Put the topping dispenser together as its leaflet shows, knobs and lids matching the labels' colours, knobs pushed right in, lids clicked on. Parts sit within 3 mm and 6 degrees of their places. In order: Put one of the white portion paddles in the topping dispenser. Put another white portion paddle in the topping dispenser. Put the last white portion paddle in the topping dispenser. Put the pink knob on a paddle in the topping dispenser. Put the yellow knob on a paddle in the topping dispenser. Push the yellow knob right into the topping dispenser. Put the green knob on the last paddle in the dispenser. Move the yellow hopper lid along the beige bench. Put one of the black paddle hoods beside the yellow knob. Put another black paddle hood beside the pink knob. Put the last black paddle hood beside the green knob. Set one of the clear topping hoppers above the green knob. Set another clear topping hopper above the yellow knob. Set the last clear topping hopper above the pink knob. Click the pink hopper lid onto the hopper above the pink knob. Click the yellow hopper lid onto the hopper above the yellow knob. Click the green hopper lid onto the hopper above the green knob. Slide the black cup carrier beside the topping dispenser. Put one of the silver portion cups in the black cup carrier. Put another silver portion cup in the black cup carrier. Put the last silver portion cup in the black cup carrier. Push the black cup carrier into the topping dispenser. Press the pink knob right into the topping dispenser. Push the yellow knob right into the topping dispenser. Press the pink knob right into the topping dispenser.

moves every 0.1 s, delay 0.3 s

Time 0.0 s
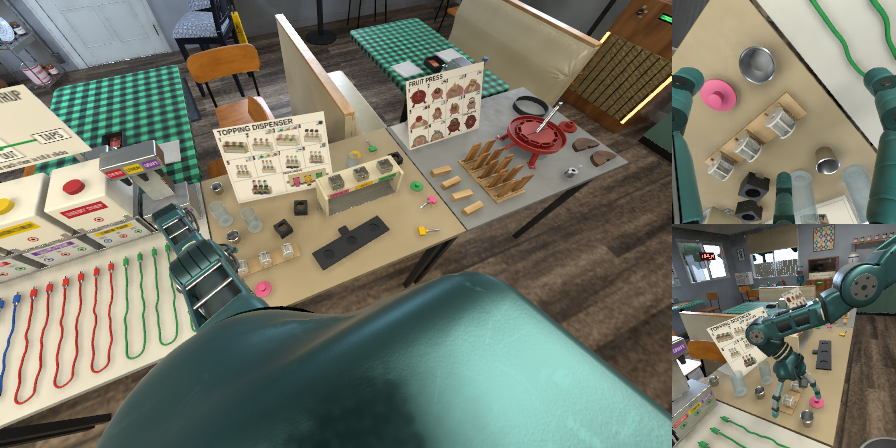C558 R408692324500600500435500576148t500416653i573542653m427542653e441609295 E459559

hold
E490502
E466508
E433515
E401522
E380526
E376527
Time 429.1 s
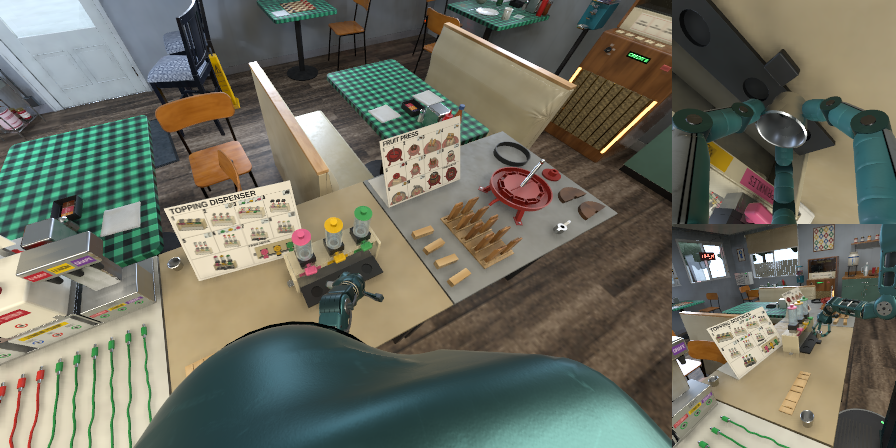C554 R508707332490594532428515432041t500471652i524514652m475515652e493647235 E475555

R528502518500502500500
R525502517
R522503517
R517504516500501499500i491494496m509493496
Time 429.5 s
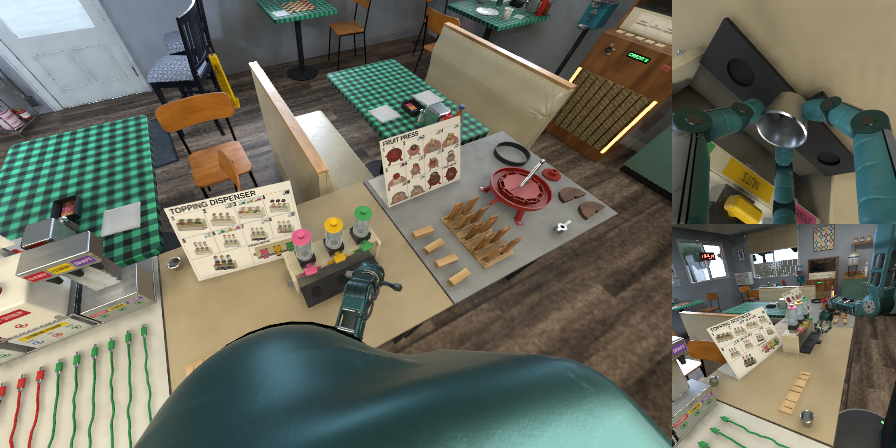C554 R523709341491594533426516434041t500471652i524514652m475515652e495648247 E475555

R513505514
R506508512i491494496m509493496
R501510510500500500500i491494497m509493497
R498510508i491494497m509493497
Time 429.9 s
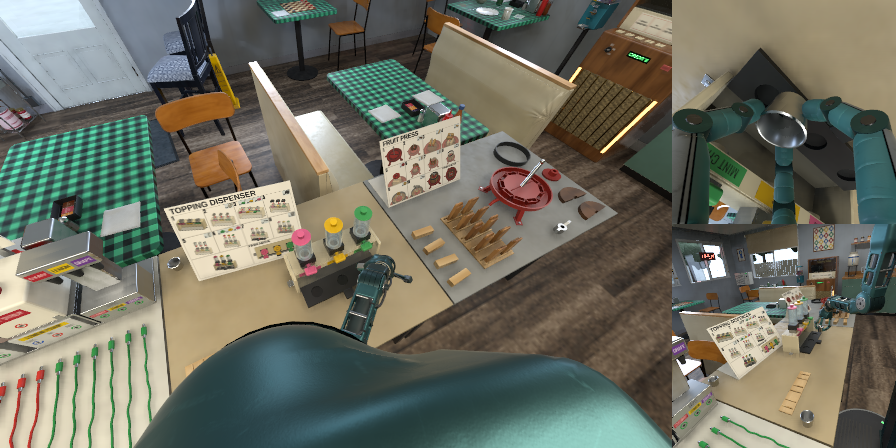C554 R532710348491594533425516435041t500471652i524514652m475515652e499647257 E475555

R497509507i491493497m509493497
R498507505i491493496m509493496
R499504503i491493496m509493496
R499502501i491493496m509493496
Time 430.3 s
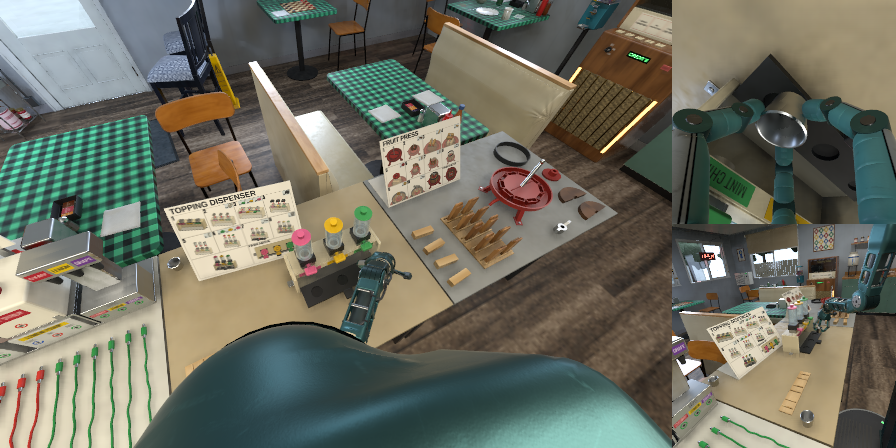C554 R532715352491594533425516435041t500471652i524514652m475515652e501646262 E475555

Ri491493496m509493496
Ri491493496m509493496
Ri491493496m508493496
R500500500i491493496m508493496
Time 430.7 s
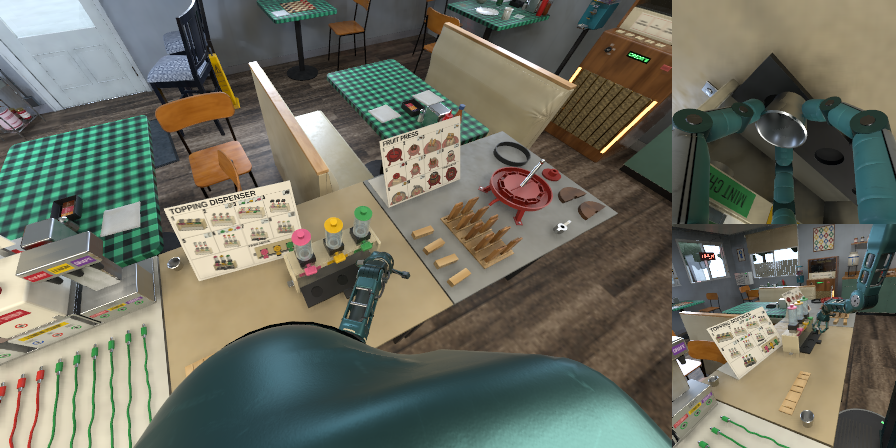C554 R532716354492594533425516435040t500471652i524514652m475515652e501645264 E475555

R500501501i491493496m508493497
R500502502i491493496m508493497
R500503502i491493496m508493497
R500503503i491493496m509493497
R499503503i491493496m508493497
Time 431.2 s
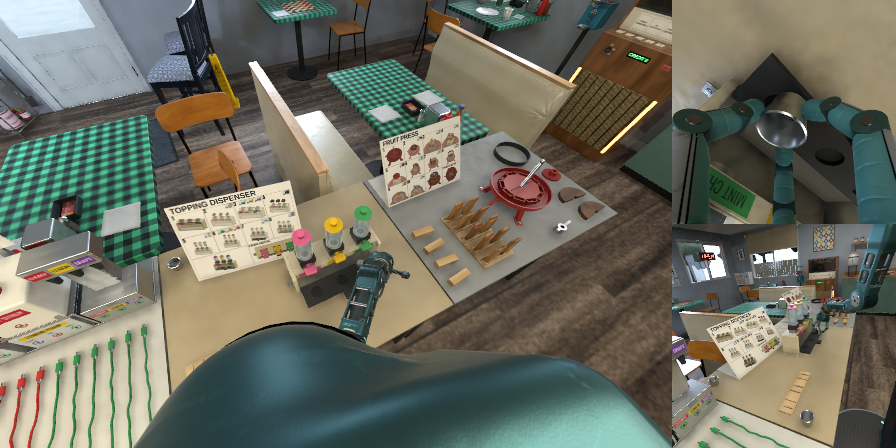C554 R532717354492594533425516435041t500471652i524514652m475515652e501645265 E475555

R499503502i491493496m508493497
R499503501i491493496m508493497
R500503500i491493496m508493497
R500503500i491493496m508493497
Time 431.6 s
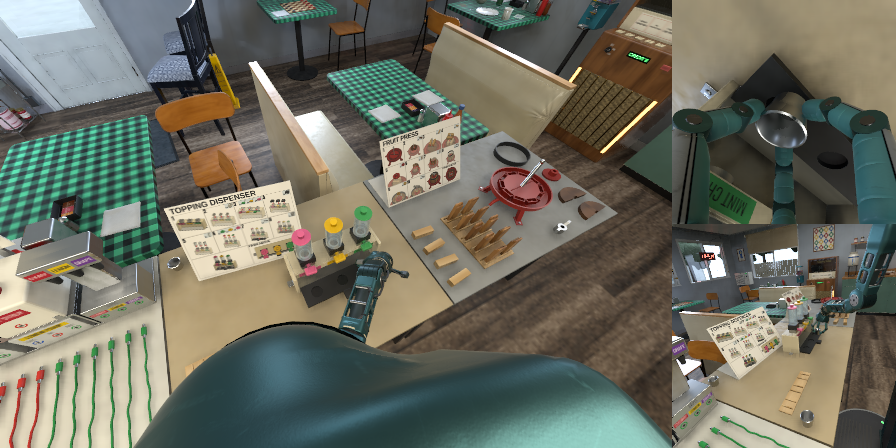C554 R532718355491594533425516435041t500471652i524514652m475515652e502645266 E475555

Ri491493496m508493497
Ri491493496m508493497
R499500499i491493496m508493497
Ri491493496m508493497
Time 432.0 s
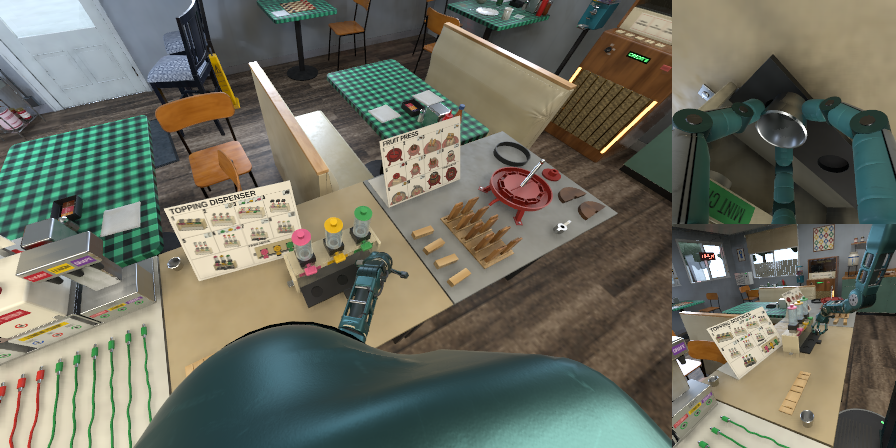C554 R531720355491594533425516435041t500471652i524514652m475515652e502645267 E475555

Ri491493496m508492497
Rt500505498i494495497m506494497
Rt500502499i498498499m502498499
Rt500499500i501500500m499500500
Rt500499500i501501500m499501500
Rt500498500i502501500m498501500
Rt500498500i502501500m498501500
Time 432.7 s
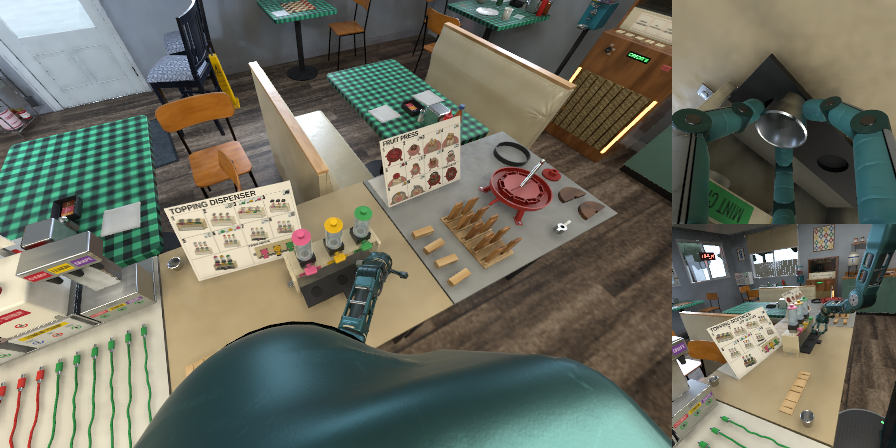C554 R531720355492594533425516435042t500471652i524514652m474515652e502645267 E475555

Rt500494500i506504500m495503500
Rt500493500i507504500m494503500
hold
Ri504502500
hold
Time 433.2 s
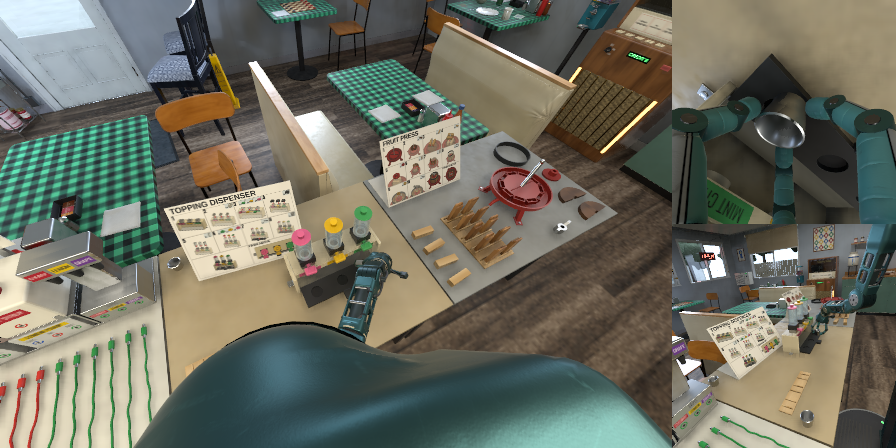C554 R531720355492594533425516435051t500466652i528516652m470517652e502645267 E475555

hold
hold
hold
hold
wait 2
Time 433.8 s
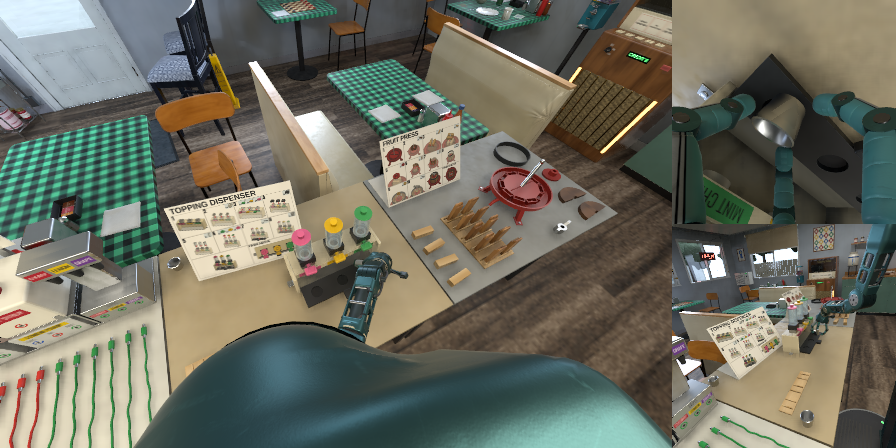C554 R531720355492594533425516435061t500462652i534519652m466519652e502645267 E475555

hold
hold
hold
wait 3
R500499500t500497500i502501500m498501500
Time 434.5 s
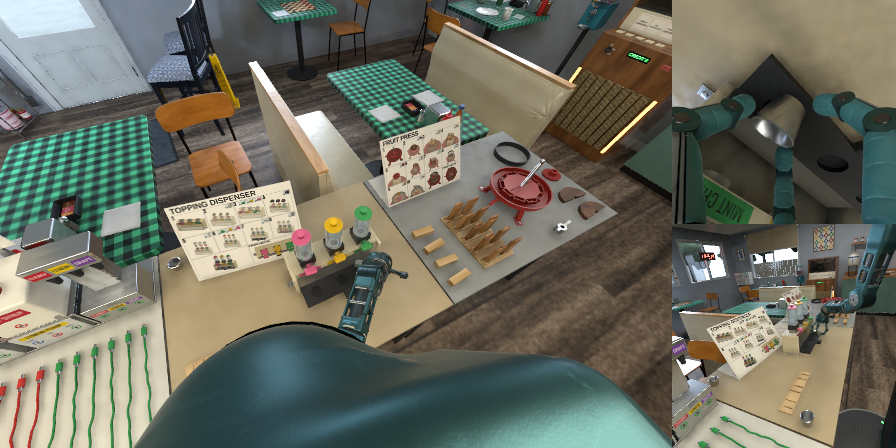C554 R531720355492594533425516435061t500462652i534519652m466519652e502645267 E475555

R499498499t500496500i503502500m497502500
R499496499t500496500i504502500
R499493499m497502500
R500489498
R501486496i500500501m500500501
R501483491i499500500
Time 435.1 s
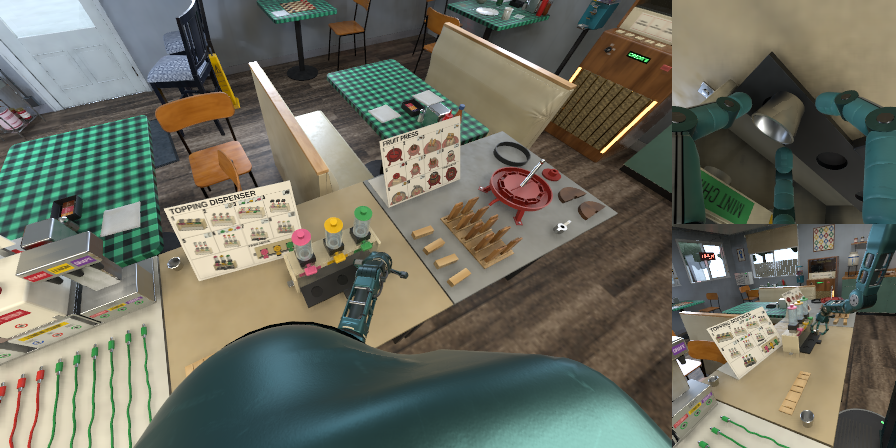C554 R531718355492594533425516435067t500458652i536521652m464521652e501645266 E475555

R500482485t500501500
R497483482t500503500i496498499m504498499
R491485480499500500500t500501501i499499500m501499500
R480490478499499500500t500502500i496498499m504498499
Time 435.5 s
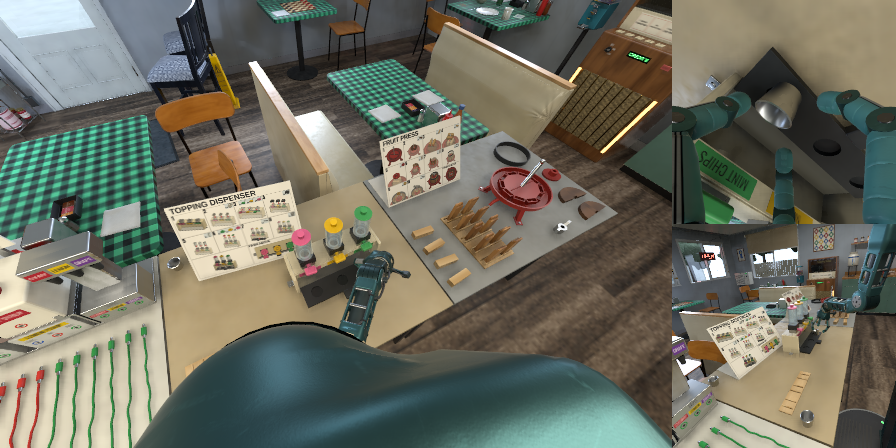C554 R531712352492594533425516435069t500457652i537521653m463521653e500646262 E475555

R469495478499498499500t500505499i492496498m508495498
R462497478499497499500t500501500i500500501m499500500
R461496479499497500500i501501501m499501501
R462496478499498500500i504502501m496502501
